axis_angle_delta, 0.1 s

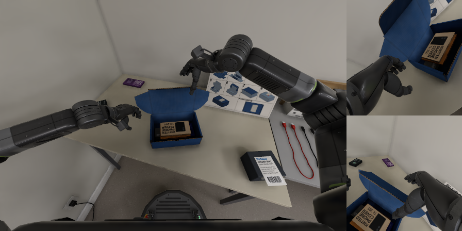R 526 -59 1103, 6 34 -94, 95 27 16, 96, tips 15 -12 123, 21 106 124, 4 106 125, -12 107 122, -28 103 103. L 427 188 946, 10 -6 -99, -89 44 -11, 54, tips 15 -15 125, 21 -84 126, 4 -84 125, -13 -82 121, -28 -88 109. Base. Head 0 49. Camera 80 1 1409, 64 0 -76, 0 -100 0

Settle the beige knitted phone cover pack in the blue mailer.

right position: 0.8 -3.5 0.0; rotation: 0.41 0.70 -0.58 20.1; thumb: 0.0 0.0 0.0; index: 0.0 0.0 0.0; middle: 0.0 -0.1 0.0; ring: 0.0 0.0 0.0; little: 0.0 0.1 0.0
left position: 0.6 -6.6 -1.3; rotation: 0.08 0.17 0.98 12.3; gripper: 4.3; thumb: 0.0 -0.3 0.0; index: 0.0 1.0 0.0; middle: 0.0 0.8 0.0; ring: 0.0 0.7 0.0; little: 0.0 1.2 0.0
base: 0.0 0.0 0.0
head: 0.1 0.0
